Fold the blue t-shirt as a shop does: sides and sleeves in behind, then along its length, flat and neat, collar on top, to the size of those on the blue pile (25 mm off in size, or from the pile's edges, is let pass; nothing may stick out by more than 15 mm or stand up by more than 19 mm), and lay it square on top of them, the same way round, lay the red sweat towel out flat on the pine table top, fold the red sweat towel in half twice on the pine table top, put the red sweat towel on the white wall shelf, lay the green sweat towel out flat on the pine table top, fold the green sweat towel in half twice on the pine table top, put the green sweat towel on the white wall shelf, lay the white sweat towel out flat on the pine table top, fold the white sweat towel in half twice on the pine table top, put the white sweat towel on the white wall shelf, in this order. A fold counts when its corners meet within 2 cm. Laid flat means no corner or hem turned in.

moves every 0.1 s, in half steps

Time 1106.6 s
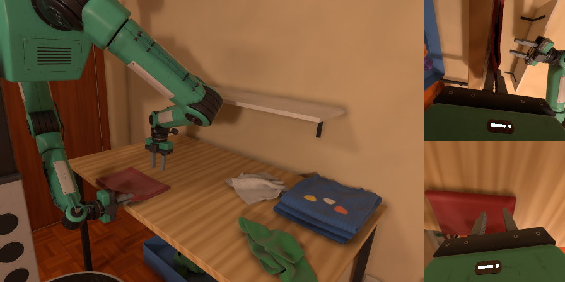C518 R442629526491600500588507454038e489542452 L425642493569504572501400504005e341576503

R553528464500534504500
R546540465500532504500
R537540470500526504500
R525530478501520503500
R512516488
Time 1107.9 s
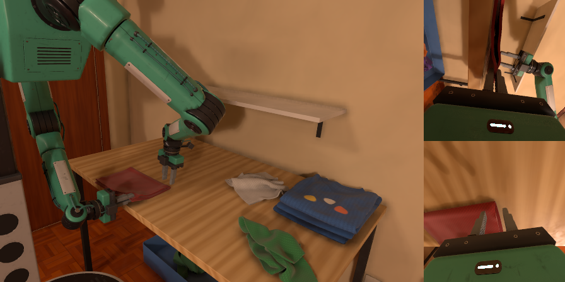C518 R452638519488599502574511434038e490544439 L425642493569504572501400504005e341576503

hold
hold
R495504498
R490512498
R486518496
R486522496
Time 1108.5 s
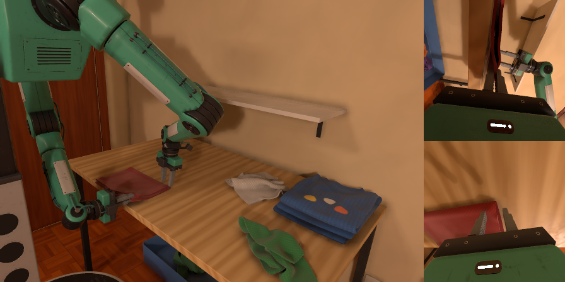C518 R450641519488599502574511434038e489545439 L425642493569504572501400504005e341576503

R492520499e492506508
R496518500e494502508
R498514499
R498514499
R498508499
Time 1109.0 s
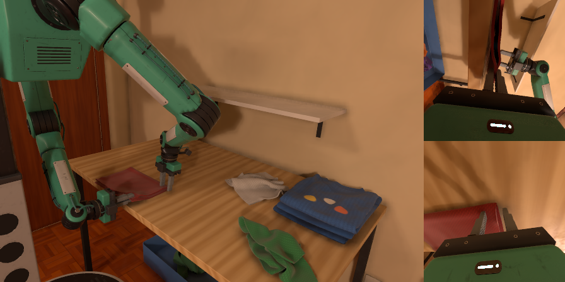C518 R449646518488599502574511434038e487547441 L425642493569504572501400504005e341576503

R498504499
hold
hold
R498502499500502500492
hold
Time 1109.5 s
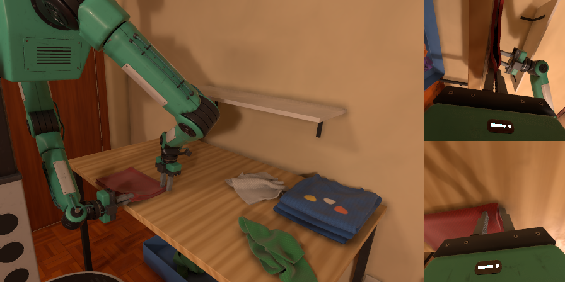C518 R449646519487599503574511434030e486547441 L425642493569504572501400504005e341576503

R499502497498500499492
hold
R499502497501500498492
hold
R498504499498500499493
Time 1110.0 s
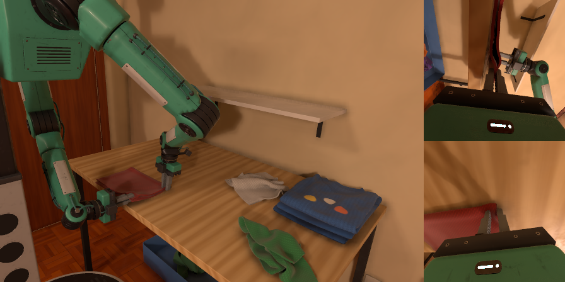C518 R450646518488599503574511434012e487547440 L425642493569504572501400504005e341576503

hold
R498504499500500500495
hold
R496506498500500500497
hold
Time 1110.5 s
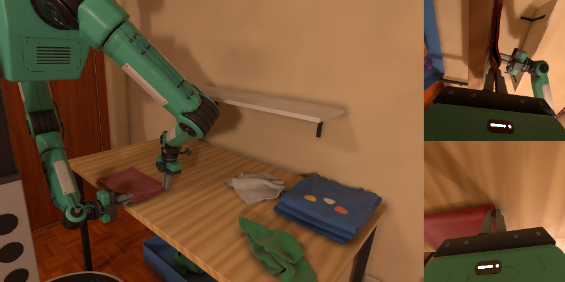C518 R450645519487599503574511434008e487547440 L425642493569503572501400504005e342576503

R496508498498500499497
hold
R497508497500500500497
hold
hold
hold
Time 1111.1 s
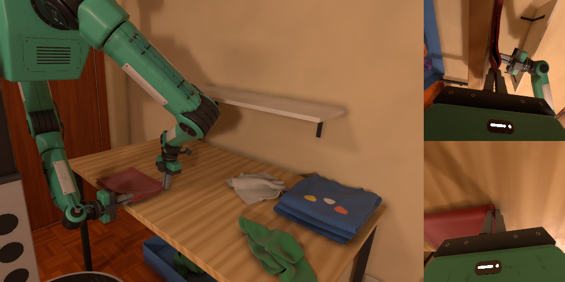C518 R450645519487599503574511434007e487547441 L425642493569503572501400504005e342576503

R497500497498502499500 L497494501494500493500
R495488498497502497500 L495488502488498488500
R494476499495502496500 L491482505482498481500e490504524
R495464502497504497500 L491478507478498475500e487504529
R493456506497504497500 L491474507475498472500
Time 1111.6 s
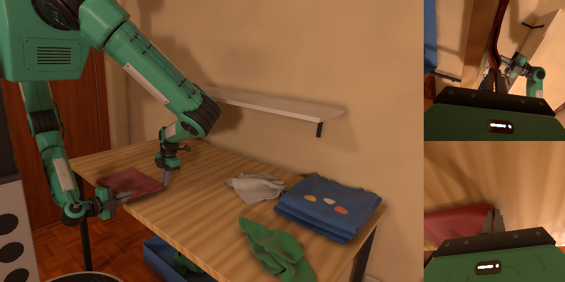C518 R449640519489599501573509432005e488546441 L424638494569504572488402516005e339577507

R491460507497502497497 L488474508473498471500
R485464509497502497500 L485474509473498471500
R484466511497500497500 L484474513473498471500
R483468514495500496500 L482472512475498472500
R481470514e501492527 L482472512475500472500
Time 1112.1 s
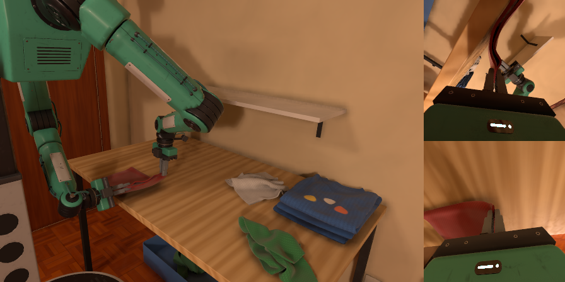C518 R446631522493600498572504431004e489544444 L421631496569504573464415539005e332578515

R478472515497500497500 L481474514473498471500
R478472515497500497500 L478476515473498471500
R478474515497500497500 L478476515475498472500
R478476515497500497500 L478478516475498472500
R475476517496500498500 L478480516475498472500
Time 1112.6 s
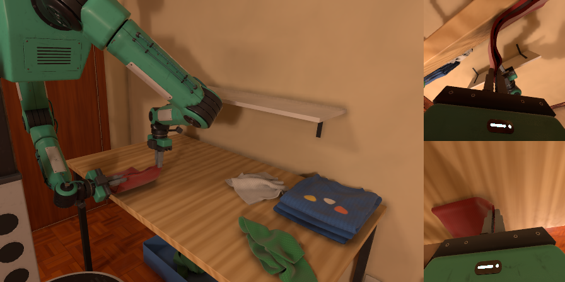C518 R441624526495600496572500431004e488543450 L415625501569504573444440557005e325578522

R474476519496500498500 L478480516475498472500
R475476522497498497500 L477480518475498472500
R473476523 L475480517475496472500e480496526
R473478523499500497500 L474482519473496471500
R471482522497500497500 L474486519473498471500
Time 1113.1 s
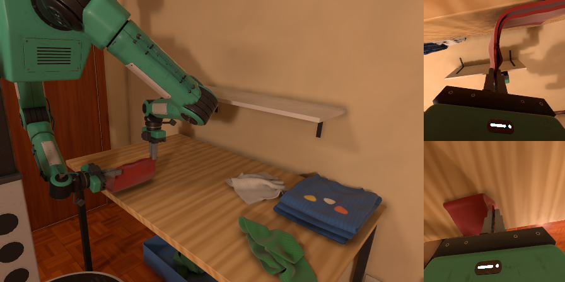C518 R434618532497600493573497432004e485543459 L409620506568504573430472566005e318577529

R471486522 L474488519475498472500
R471488522499498497500 L474490519475498472500
R473494523499498497500e481496538 L475496517475498472500
R473500523497500497500 L478500516473498471500
R473504523 L477504518473498471500
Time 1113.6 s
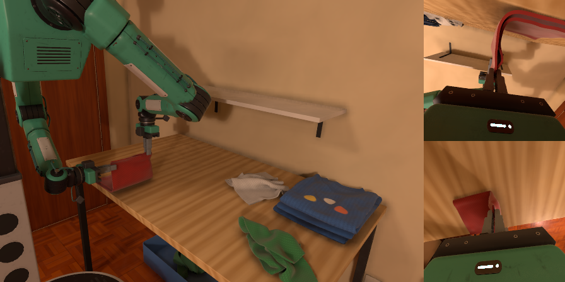C518 R427616538500600491573494432004e480543468 L403618511568504573427508568005e311575534

R472508520499500497500 L477508518474498474500
R472510520499500497500 L475514517474498474500
R473514521497500497500 L475516517475498472500
R473516521 L477516518473498471500e492496514
R473516521499500497500 L478518516473498471500
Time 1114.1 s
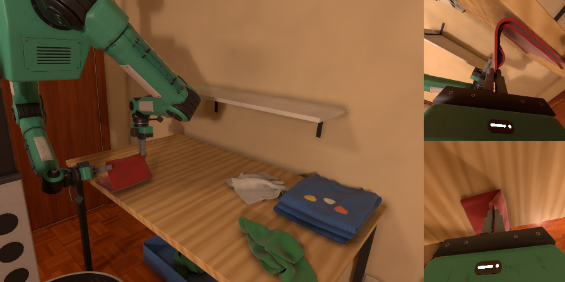C518 R419619544502599489573491433004e471545476 L397622517568504573432542560005e307573537

R474516519499500497500 L480518515474498474500
R475516517499498497500 L479516513474498474500
R475518517499498497500 L479516513473496471500
R477520518 L481518514475496472500
R478522516498500499500 L482518512475498472500
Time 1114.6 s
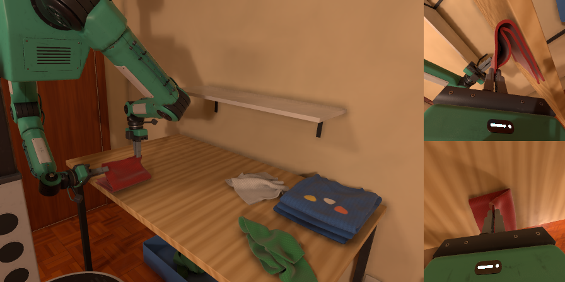C518 R413625550504599487574489433004e462547483 L391627521567504574446571545005e304573538

R478524516499498497500 L482520512475498472500
R478524516499498497500 L484520513475496472500
R481524514499498497500 L484518511474496474500
R482524512e469498521 L485518509473498473500e500498504
R482522512 L484520511475498472500e502500505
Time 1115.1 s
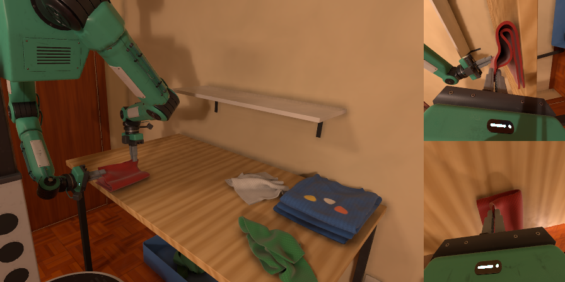C518 R407632555506599486574486435004e453548488 L387633525567504574467591524005e302572538

R484522513500500500500 L486518511475498472500
R484524511 L487518510475498472500
R488518508 L489514506479498478500
R494512504 L492510503485500485500
R497506501 L496504500492500492500
